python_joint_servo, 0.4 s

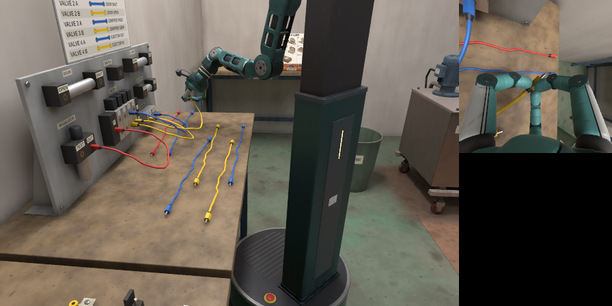R joints -8 7 93 39 -76 58, 543 127 918, 65 8 -75, 33 -92 20, 10, tips 0 -15 136, 7 4 132, -14 8 136. Torso joints 795. Base. Camera -690 864 1290, 71 -56 -42, -62 -78 -2
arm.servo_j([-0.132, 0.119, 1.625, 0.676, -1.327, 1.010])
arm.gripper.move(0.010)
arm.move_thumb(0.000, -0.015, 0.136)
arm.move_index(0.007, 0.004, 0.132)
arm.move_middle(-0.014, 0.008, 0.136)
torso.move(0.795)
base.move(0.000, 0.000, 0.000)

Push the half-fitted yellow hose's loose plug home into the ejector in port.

arm.servo_j([-0.100, 0.212, 1.548, 0.829, -1.504, 0.760])
arm.gripper.move(0.000)
arm.move_thumb(0.000, -0.009, 0.132)
arm.move_index(0.005, 0.004, 0.131)
arm.move_middle(-0.006, 0.001, 0.129)
